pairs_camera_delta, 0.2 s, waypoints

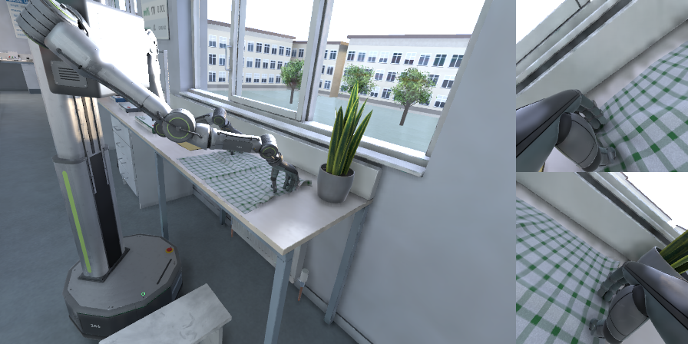R 102 72 1110, -8 91 42, 81 -18 55, 44, tips 18 25 148, 25 86 149, 5 87 149, -15 88 145, -33 90 130. L -128 -122 1492, -8 91 42, -76 22 -61, 47, tips 18 -23 148, 25 -87 149, 5 -88 149, -15 -89 145, -33 -90 130. Camera 1380, 9 -91 -41

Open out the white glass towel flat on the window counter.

R: position x=+0 y=+0 z=+0 grip=+1 thumb thumb_x=+0 thumb_y=+0 thumb_z=+0 index index_x=+0 index_y=+0 index_z=+0 middle middle_x=+0 middle_y=-1 middle_z=+0 ring ring_x=+0 ring_y=+0 ring_z=+0 little little_x=+0 little_y=+0 little_z=+0 | L: position x=+0 y=+3 z=+2 grip=-1 thumb thumb_x=+0 thumb_y=-2 thumb_z=+0 index index_x=+0 index_y=+2 index_z=+0 middle middle_x=+0 middle_y=+1 middle_z=+0 ring ring_x=+0 ring_y=+2 ring_z=+0 little little_x=+0 little_y=+2 little_z=+0
